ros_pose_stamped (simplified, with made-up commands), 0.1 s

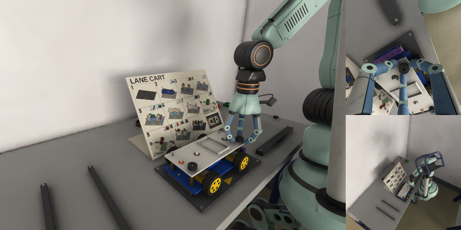R 139 210 92, 0 0 -100, -49 87 0, 32, tips 0 -24 146, 20 13 147, -20 12 147. Base. Camera -94 687 360, 71 -60 -37, -64 -77 0
pose: {position: {x: 0.1387, y: 0.2100, z: 0.0919}, orientation: {x: 0.256, y: -0.967, z: 0.001, w: 0.001}}
gripper: {position: 0.0316}
thumb: {thumb_x: 0.0000, thumb_y: -0.0238, thumb_z: 0.1461}
index: {index_x: 0.0205, index_y: 0.0125, index_z: 0.1465}
middle: {middle_x: -0.0205, middle_y: 0.0118, middle_z: 0.1467}
base: {forward: 0.0000, left: 0.0000, turn_left: 0.000}

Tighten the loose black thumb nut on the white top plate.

pose: {position: {x: 0.1388, y: 0.2104, z: 0.0919}, orientation: {x: 0.493, y: -0.870, z: 0.000, w: 0.001}}
gripper: {position: 0.0311}
thumb: {thumb_x: 0.0000, thumb_y: -0.0239, thumb_z: 0.1461}
index: {index_x: 0.0198, index_y: 0.0118, index_z: 0.1464}
middle: {middle_x: -0.0208, middle_y: 0.0114, middle_z: 0.1460}
base: {forward: 0.0000, left: 0.0002, turn_left: 0.000}
